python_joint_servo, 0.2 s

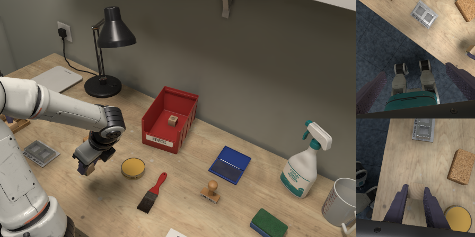R joints 163 -16 135 133 59 61 57, 347 -303 1001, 30 29 -91, 69 -72 0, 31. L joints 126 -6 -75 60 119 -115 78, 366 -68 1195, 0 0 -100, 0 -100 0, 128. Torso joints 307. Camera -269 -367 1713, 72 -23 -65, -23 -97 9
right.servo_j([2.846, -0.287, 2.361, 2.330, 1.024, 1.059, 0.994])
right.gripper.move(0.031)
left.servo_j([2.204, -0.105, -1.301, 1.054, 2.072, -2.010, 1.362])
left.gripper.move(0.128)
torso.move(0.307)

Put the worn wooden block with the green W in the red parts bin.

right.servo_j([2.798, -0.280, 2.301, 2.253, 1.030, 1.082, 1.116])
right.gripper.move(0.000)
